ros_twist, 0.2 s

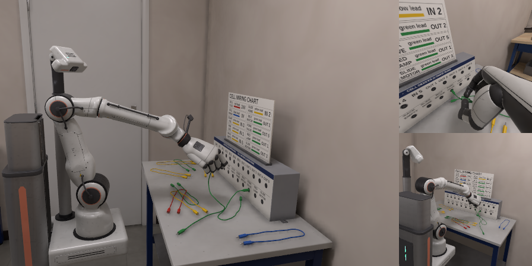R 579 -82 169, 56 32 -76, 48 -88 -2, 0, tips 25 53 154, 26 78 156, 9 64 88, -14 62 79, -31 60 72. Base. Camera 37 -1193 573, 37 91 -20, 93 -37 4

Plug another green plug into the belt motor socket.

twist: {linear: {x: 0.025, y: 0.018, z: -0.030}, angular: {x: 0.00, y: 0.00, z: -0.23}}
gripper: {position: 0.000}
thumb: {thumb_x: 0.000, thumb_y: -0.005, thumb_z: 0.000}
index: {index_x: 0.000, index_y: 0.005, index_z: 0.000}
middle: {middle_x: 0.000, middle_y: 0.000, middle_z: 0.000}
ring: {ring_x: 0.000, ring_y: 0.000, ring_z: 0.000}
little: {little_x: 0.000, little_y: 0.000, little_z: 0.000}
cmd_vel: {linear: {x: 0.000, y: 0.000}, angular: {z: 0.00}}
